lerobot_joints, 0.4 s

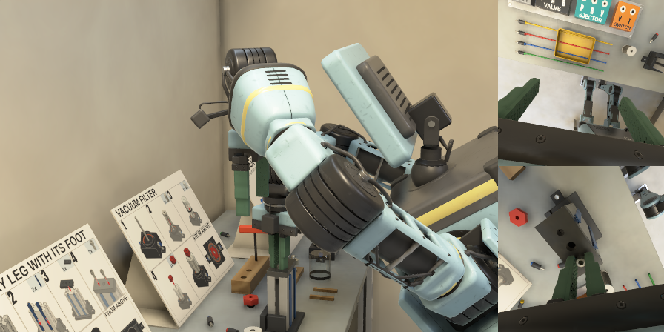R joints 140 26 -93 108 -74 89 13, 448 -68 155, 1 0 -100, -94 35 -1, 12. L joints 170 48 -94 97 128 -115 57, 411 264 385, 0 -1 -100, 0 -100 1, 110. Torso joints 331. Base. Camera 110 1341 679, 27 -94 -21, -96 -27 -2
{"right_j1.pos": 140.0, "right_j2.pos": 25.8, "right_j3.pos": -92.9, "right_j4.pos": 108.3, "right_j5.pos": -73.7, "right_j6.pos": 89.4, "right_j7.pos": 12.6, "right_grip.pos": 11, "left_j1.pos": 169.8, "left_j2.pos": 47.6, "left_j3.pos": -94.0, "left_j4.pos": 96.9, "left_j5.pos": 128.1, "left_j6.pos": -115.5, "left_j7.pos": 57.1, "left_grip.pos": 100, "t1.pos": 330.6, "forward.pos": 0.0, "left.pos": 0.0, "turn_left.pos": 0.0}

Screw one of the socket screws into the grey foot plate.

{"right_j1.pos": 144.8, "right_j2.pos": 25.4, "right_j3.pos": -98.6, "right_j4.pos": 108.4, "right_j5.pos": -70.7, "right_j6.pos": 85.1, "right_j7.pos": 65.2, "right_grip.pos": 0, "left_j1.pos": 169.8, "left_j2.pos": 47.5, "left_j3.pos": -94.0, "left_j4.pos": 96.9, "left_j5.pos": 128.1, "left_j6.pos": -115.4, "left_j7.pos": 57.2, "left_grip.pos": 100, "t1.pos": 330.9, "forward.pos": -0.2, "left.pos": -0.2, "turn_left.pos": 0.0}
